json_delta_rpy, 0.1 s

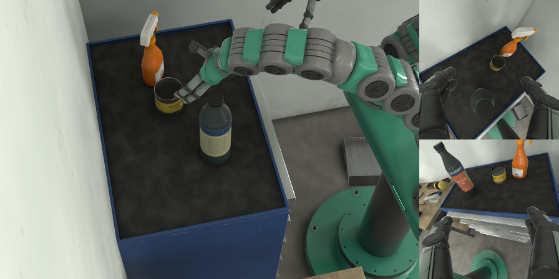R 358 -320 203, 75 31 -59, 19 -95 -26, 126, tips 0 -75 146, 12 74 147, -12 74 147. L 676 -118 321, 35 -47 -81, -70 -71 11, 115, tips 0 67 145, 12 -65 146, -12 -65 146. Camera 933 872 1669, -15 -51 -85, -96 29 -1

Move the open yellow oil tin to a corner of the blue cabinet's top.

{"left": {"position": {"x": 4.7, "y": -20.9, "z": -11.1}, "rotation": {"roll": 1.2, "pitch": -0.3, "yaw": 0.7}}}
